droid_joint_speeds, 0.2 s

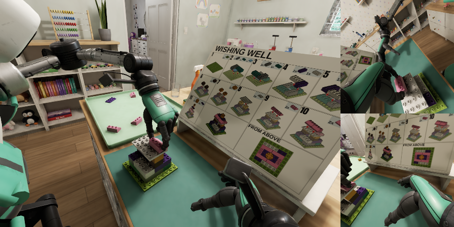R joints 93 109 -84 126 -52 33 -171, 462 -292 63, 0 70 -72, 100 0 0, 96, tips 15 -12 123, 21 106 124, 4 106 125, -13 107 122, -28 104 102. L joints 123 22 -92 102 113 -54 -15, 443 -118 114, -2 0 -100, 3 100 0, 26, tips 14 -19 124, 15 -74 125, 6 -45 63, -10 -43 56, -22 -42 51. Torso joints 101. Camera 222 -382 393, 63 62 -48, 72 -70 4

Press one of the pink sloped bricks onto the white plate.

[0.00, 0.00, 0.00, 0.00, 0.00, 0.00, 0.00, 0.00, 0.000, 0.000, 0.000, 0.000, 0.000, 0.000, 0.000, 0.000, 0.000, 0.000, 0.000, 0.000, 0.000, 0.000, 0.000, -0.02, 0.00, -0.01, 0.00, -0.02, 0.01, -0.01, 0.88, 0.000, 0.000, 0.000, 0.000, 0.000, 0.000, 0.000, 0.000, 0.000, 0.000, 0.000, 0.000, 0.000, 0.000, 0.000, 0.000]
